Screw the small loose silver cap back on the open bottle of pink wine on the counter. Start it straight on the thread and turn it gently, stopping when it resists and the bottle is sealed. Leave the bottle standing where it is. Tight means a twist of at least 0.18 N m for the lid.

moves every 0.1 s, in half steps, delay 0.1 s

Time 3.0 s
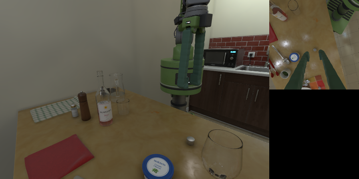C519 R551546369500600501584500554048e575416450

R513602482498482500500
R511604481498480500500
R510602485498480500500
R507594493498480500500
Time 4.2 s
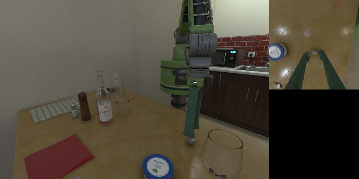C519 R555587365500600500562500578048e573439433

R500500500
hold
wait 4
R502522500
R502544502
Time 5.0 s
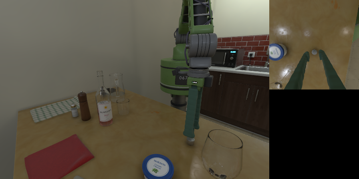C519 R555588365500600500562500578048e573440432

R502552502
R502546500
R500534500
R500522500498500500480
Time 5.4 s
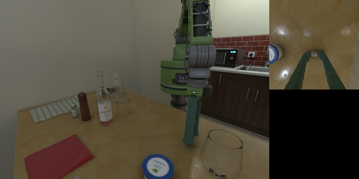C519 R555598365500600501562500578048e572446429

R500512500
hold
hold
hold
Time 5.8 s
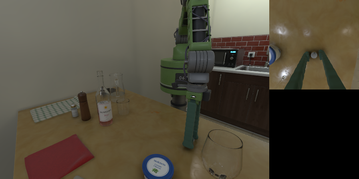C519 R555600365500600500562500578047e572447429

hold
hold
hold
hold
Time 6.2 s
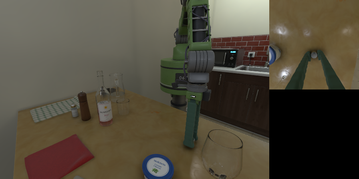C519 R555600365500600500562500578032e572447429

R500484500
R498466502500498500500
R495442503500494500500
R491422505502490500500
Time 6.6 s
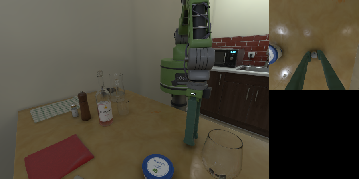C519 R555595365500600499561501579032e572441431

R485408508502486498500
R478402511502482498500
R469402516502480500500
R463404519502480500500
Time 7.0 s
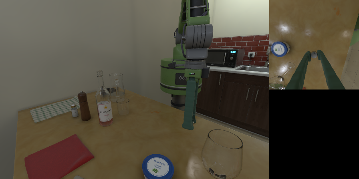C519 R551575367500600499552501586032e571428440

R456408522502482500500
R450410523502482500500
R444416526502482500500
R439420530502482500500
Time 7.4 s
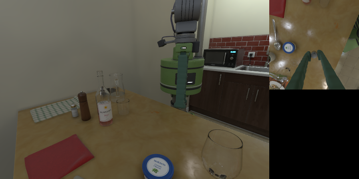C519 R541554372500600499539501592032e568418450

R435424531502482500500
R430428534502482500500
R426434536502482500500
R424440538502482500500
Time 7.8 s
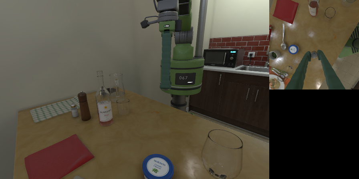C519 R526538380500600499525501597032e563412459

R422446539502482500500
R418448539502482502500
R415454542502482502500
R413458542502482502500
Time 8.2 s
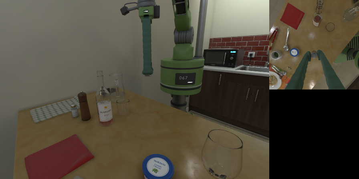C519 R508525389501600499511500599032e557410465

R411464544502482502500
R409470543502480500500
R409476543500480500500
R407480545500482502500
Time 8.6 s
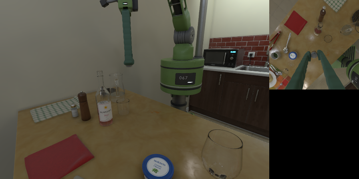C519 R488518398501600500496500600032e548412469

R413486544502482502500
R420490539502482502500
R433496533500482502500
R446498527500482502500
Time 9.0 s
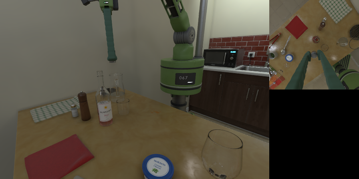C519 R469515408501600500482500598032e539417472

R461500521500486502500
R472502512500490502500
R483502506
R493500503
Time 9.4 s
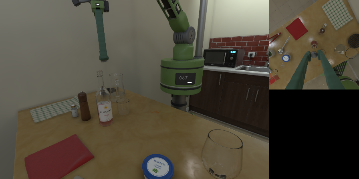C519 R461515412500600500473500596032e535419472

R498500502
hold
hold
hold
hold
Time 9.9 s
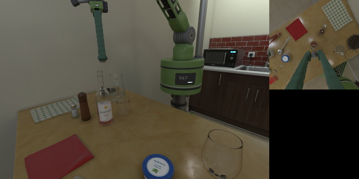C519 R461515412500600500473500596032e535419472

hold
R490510497500498500500
R482522495
R479530493
R481532493
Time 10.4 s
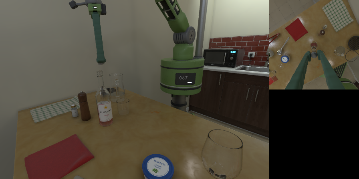C519 R458519411501600500472500596032e532423471

R486528496
R492524499
R498518500
R500514500
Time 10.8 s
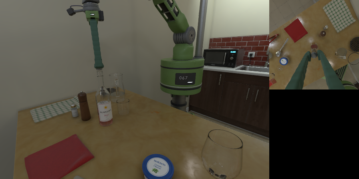C519 R456524410500600500472500596032e530426470

R500512500
R500510500
R500510500
R500510500
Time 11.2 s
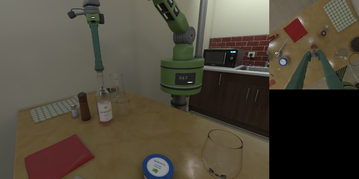C519 R456527410500600500472500596032e530426469

R500510500
R500508500
R500506500
hold
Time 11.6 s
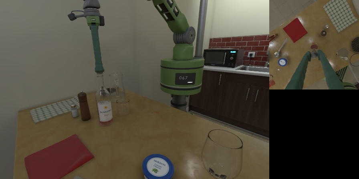C519 R456528410500600500472500596032e530427469

hold
hold
R500506500
R500516500
R500522500
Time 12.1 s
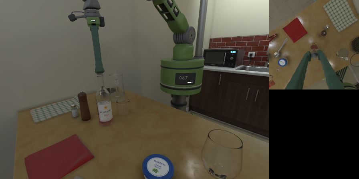C519 R456530410500600500472500596032e530427469

R500522500
R500530500
R500536498502500500490
R500532498
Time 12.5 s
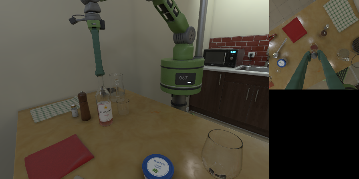C519 R456534410499600500472500596033e529428468

R502524500500500498500
R500516500500500498490
hold
hold
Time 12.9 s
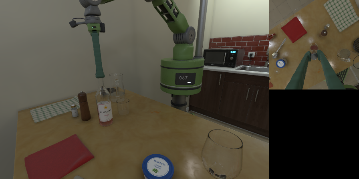C519 R456535410500600500472500596030e529429468

hold
hold
R502514500500510500500
R502518500500526500500
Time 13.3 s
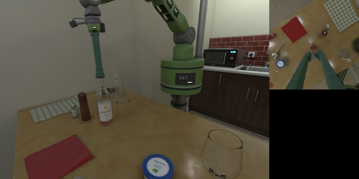C519 R456535410500600500475500597030e529428468

R500520500500544498500
R500522500500564498500
R502522500500576498500
R502522500500580498500
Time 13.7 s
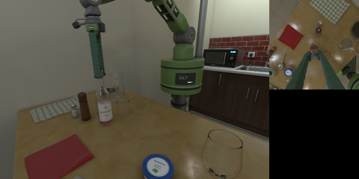C519 R456535410500600499519501598030e529428469

R502522500502580498500
R502524500500578498500
R502522500500578498500
R502524500500578498500
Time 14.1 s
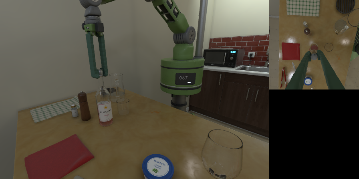C519 R456536410499600500571501571030e529428468

R502524500500578498500
R502522500500578498500
R502522500500578498500
R502522500500580498500
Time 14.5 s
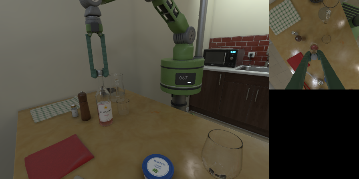C519 R456536410499600500598501519030e529428468

R502524500500580498500
R502524500500578498500
R502522500500578498500
R502524500500578498500
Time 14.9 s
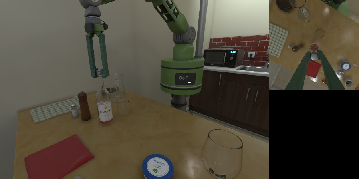C519 R456536410500600500592500461030e529429468

R502524500500578498500
R502524500500578498500
R502524500500580498500
R504524501500580500500
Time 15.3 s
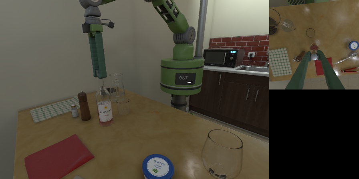C519 R456536410500600500554500416030e529429468

R504524501500578500500
R502524500500578498500
R502522500500578498500
R502522500500578498500
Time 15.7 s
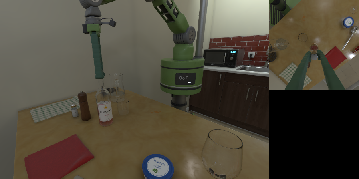C519 R456536411500600500498500400030e529428468

R504524499500578498500
R502524498500578498500
R502524498500578498500
R502524498500578498500
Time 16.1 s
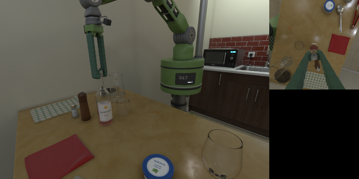C519 R456536411500600500443500418030e529429468

R502524498500578498500
R502524498500572498500
R502524498500560498500
R502524498500548498500
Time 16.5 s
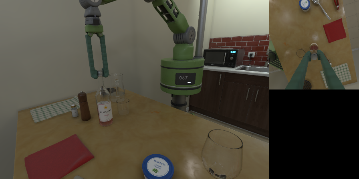C519 R456536410500600500410500457030e529429468

R502524498500532498500
R502522500500518498500
R500524500500514498500
R500524500500514498500
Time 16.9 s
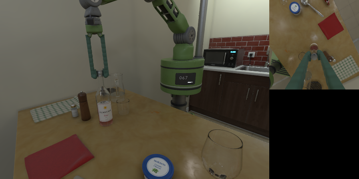C519 R456536410500600500404500472030e529429468

R502524502500512498500
R502524502500512498500
R502524502502512498500
R502524500502508498500
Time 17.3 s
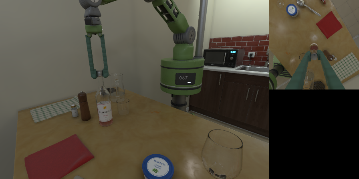C519 R456536410500600500402500480030e529429468

R502524500500508498500
R502524500500508498500
R502524500502508498500
R502524500502508498500
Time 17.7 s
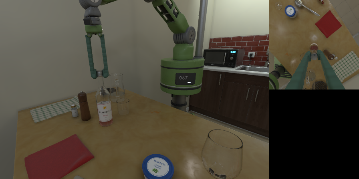C519 R456536410500600500401500484030e529429468

hold
hold
R500520500500504498540
R500516500
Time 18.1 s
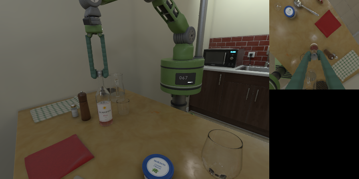C519 R456536410500600499401500486030e528429468

R500512500502502498500
R500502500
R502488500
R502486502
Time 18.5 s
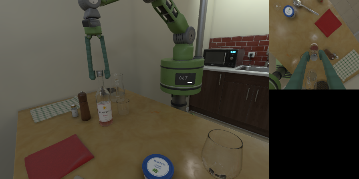C519 R456537410501600500401501486055e528430468

R498482500
R498470500
R500440500
R500412500
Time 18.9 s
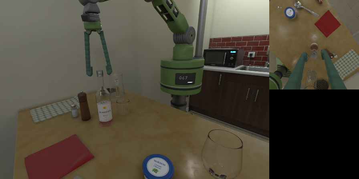C519 R456529410501600500401501486070e529428469

R498402498
R498410500
R500434500
R500458500
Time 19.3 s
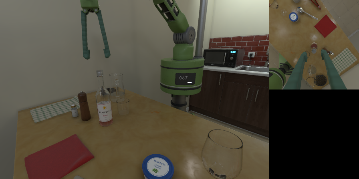C519 R456510410501600500401501486070e531425470

R500480500
hold
hold
hold
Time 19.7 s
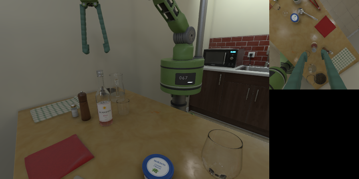C519 R456507410501600500401501486070e531426470

hold
hold
hold
hold
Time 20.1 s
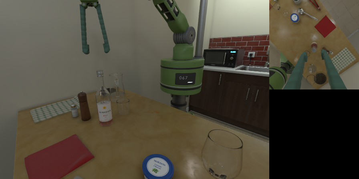C519 R456507410501600500401501486070e530426470

hold
hold
hold
hold
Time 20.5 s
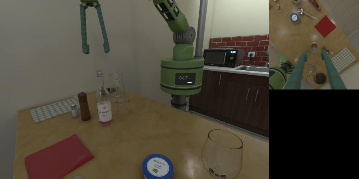C519 R456507410501600500401501486070e530426470

done
